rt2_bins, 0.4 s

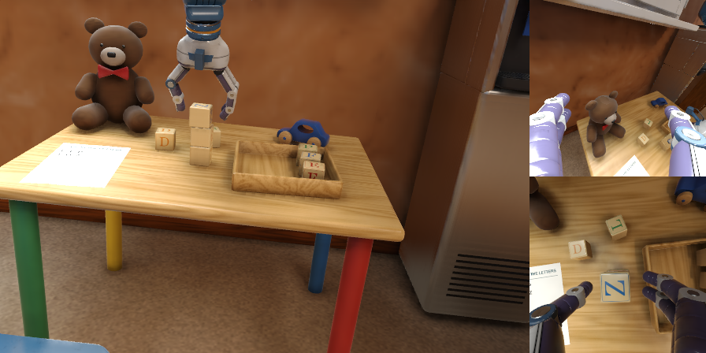R 596 -216 118, 31 1 -95, 1 -100 -1, 68, tips 0 -44 145, 12 42 146, -12 42 146. L 662 85 371, 76 -53 -37, -54 -84 10, 126, tips 0 75 145, 12 -74 147, -12 -74 147. Camera -284 -358 333, 93 1 -37, 5 -99 10

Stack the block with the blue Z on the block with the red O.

0 113 130 156 128 128 128 114 128 128 128 128 128 128 128 128 128 128 128 128 128 128 128 0 128 128 128 128 128 128 128 128 128
